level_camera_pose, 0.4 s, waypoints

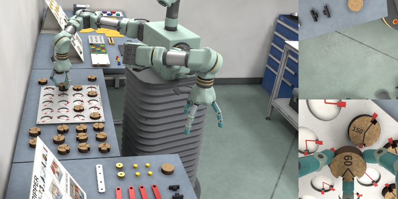R -390 868 1722, 0 100 0, 96 0 27, 45, tips 0 -30 146, 26 15 146, -26 15 146. L 230 672 1110, 0 100 0, -44 0 90, 142, tips 0 82 147, 71 -41 147, -71 -41 147. Base. Camera 932, 4 47 88, 100 -8 0
R403717681500600500596500527045t500500500i500500500m500500500 L558668528500600500456500590142t500500500i500500500m500500500 B500500500

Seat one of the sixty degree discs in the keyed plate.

R407719661500600500582500557030t500511496i485492494m515492494
